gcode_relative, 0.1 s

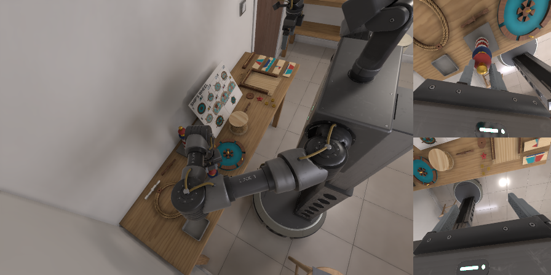R 340 -348 504, 0 0 -100, 0 -100 0, 110. L 439 310 236, -2 1 -100, -67 -74 1, 33. Base. Camera 166 597 1118, 36 -41 -84, -87 -48 -14

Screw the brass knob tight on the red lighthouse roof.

T2 G91 G1 X0.0 Y-0.1 Z0.3 A0.0 B0.0 C5.3 S35.6
